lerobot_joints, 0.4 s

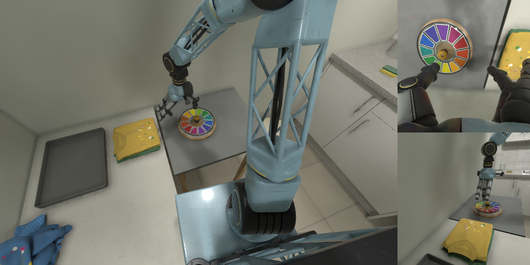R joints 13 24 31 118 -19 42 -66, 601 129 174, 0 0 -100, -12 99 0, 111, tips 0 -68 176, 30 124 157, 0 66 178, -30 122 159. Torso joints 505. Camera 9 187 825, 55 -13 -83, -23 -97 0
{"j1.pos": 12.6, "j2.pos": 24.5, "j3.pos": 31.2, "j4.pos": 118.0, "j5.pos": -19.0, "j6.pos": 42.1, "j7.pos": -66.2, "grip.pos": 73, "thumb_x.pos": 0.0, "thumb_y.pos": -67.6, "thumb_z.pos": 176.1, "index_x.pos": 30.3, "index_y.pos": 124.2, "index_z.pos": 157.0, "middle_x.pos": 0.0, "middle_y.pos": 66.4, "middle_z.pos": 178.3, "ring_x.pos": -30.3, "ring_y.pos": 122.2, "ring_z.pos": 159.3, "t1.pos": 505.2}

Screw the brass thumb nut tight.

{"j1.pos": 6.1, "j2.pos": 23.5, "j3.pos": 32.7, "j4.pos": 115.2, "j5.pos": -17.4, "j6.pos": 46.3, "j7.pos": -59.2, "grip.pos": 95, "thumb_x.pos": 0.0, "thumb_y.pos": -86.2, "thumb_z.pos": 176.3, "index_x.pos": 30.3, "index_y.pos": 124.1, "index_z.pos": 157.3, "middle_x.pos": 0.0, "middle_y.pos": 84.2, "middle_z.pos": 178.4, "ring_x.pos": -30.3, "ring_y.pos": 124.6, "ring_z.pos": 156.9, "t1.pos": 505.3}
